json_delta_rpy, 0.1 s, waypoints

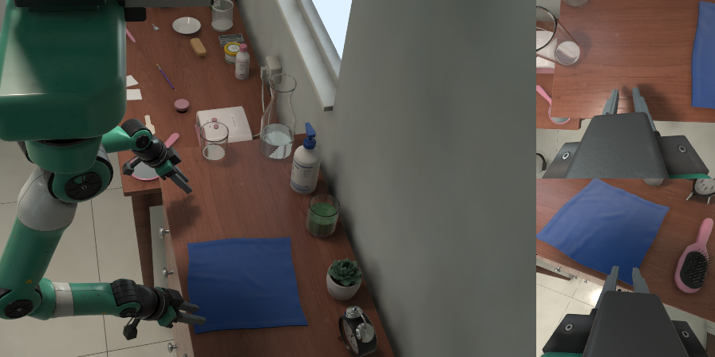R 191 -126 998, 61 25 -75, 38 -93 0, 25. L 190 262 1012, 47 11 -87, 20 -98 -1, 25. Base. Camera 141 -1002 2420, 14 66 -74, 99 -14 7

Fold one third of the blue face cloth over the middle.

{"right": {"position": {"x": 0.1, "y": -0.1, "z": 0.2}, "rotation": {"roll": -0.1, "pitch": 0.1, "yaw": 0.0}}, "left": {"position": {"x": 4.9, "y": -67.1, "z": -5.1}, "rotation": {"roll": -0.2, "pitch": -1.1, "yaw": -12.5}}, "base": {"forward": -0.5, "left": 0.2, "turn_left": 0.0}}
